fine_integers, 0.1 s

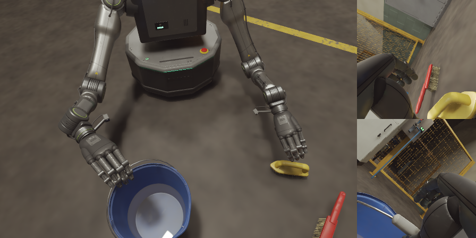R 888 -241 365, 61 34 -72, 50 54 68, 72, tips 18 11 148, 25 100 149, 5 101 149, -15 102 145, -33 104 130. L 788 416 151, 53 36 -77, -84 32 -43, 94, tips 18 0 148, 25 -112 149, 5 -112 149, -15 -113 145, -33 -113 127. Camera 1176 -54 999, -60 2 -80, 12 99 -7
88790,-24116,36457,10282,23314,8242,7222,1836,1073,14789,2493,10037,14888,480,10113,14866,-1479,10170,14469,-3317,10385,12972,78806,41593,15071,-15142,19193,-642,9402,1780,29,14789,2494,-11153,14923,488,-11153,14907,-1480,-11259,14465,-3297,-11315,12734

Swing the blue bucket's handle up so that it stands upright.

92328,-20206,40488,10463,23826,6461,7076,1841,1196,14789,2490,10043,14886,483,10115,14862,-1476,10185,14471,-3317,10389,12970,78821,41549,15074,-15135,19203,-650,9368,1790,32,14786,2490,-11109,14922,483,-11161,14906,-1487,-11267,14470,-3303,-11305,12749
